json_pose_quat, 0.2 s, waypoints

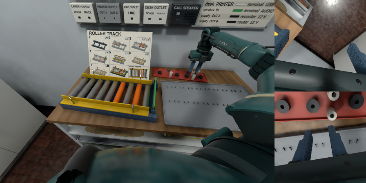R 464 -592 87, -1 1 -100, -42 -91 0, 31. L 433 341 257, 0 0 -100, 0 100 0, 110. Base. Head -24 45. Camera 103 -33 455, 64 -29 -71, -41 -91 0
{"right": {"position": [0.464, -0.592, 0.087], "rotation": [0.003, -0.977, 0.213, 0.003], "gripper": 0.031}, "left": {"position": [0.433, 0.341, 0.257], "rotation": [0.001, 0.001, 1.000, -0.001], "gripper": 0.110}, "base": [0.000, 0.000, 0.000], "head": [-0.423, 0.788]}

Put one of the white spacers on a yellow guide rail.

{"right": {"position": [0.466, -0.620, 0.081], "rotation": [0.000, -0.969, 0.247, 0.001]}, "left": {"position": [0.433, 0.340, 0.257]}}
